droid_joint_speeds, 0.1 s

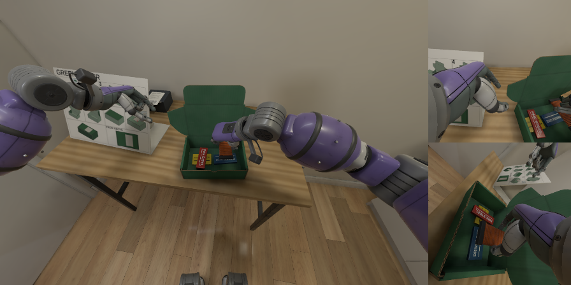R joints 79 40 -65 117 48 -63 -6, 491 -40 904, 32 -12 -94, 35 94 0, 29, tips 15 16 124, 15 76 125, 7 45 63, -10 43 56. L joints 59 60 -23 115 69 -63 53, 529 205 1019, 5 -58 -81, -100 -9 0, 26, tips 15 -18 124, 15 -75 125, 6 -44 74, -10 -40 66. Torso joints 430. Base. Head 0 50. Camera 164 0 1308, 64 0 -76, 0 -100 0

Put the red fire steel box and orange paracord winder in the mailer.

[-0.16, -0.03, -0.07, -0.15, -0.16, 0.19, -0.06, 0.85, 0.000, 0.000, 0.000, 0.000, 0.000, 0.000, 0.000, 0.000, 0.000, 0.000, 0.000, 0.000, -0.15, -0.19, 0.02, 0.05, -0.56, 0.14, 0.67, 0.73, 0.000, 0.000, 0.000, 0.000, 0.000, 0.000, 0.000, 0.000, 0.000, 0.000, 0.000, 0.000, 0.000, 0.000, 0.000, 0.00, 0.00, 0.00]
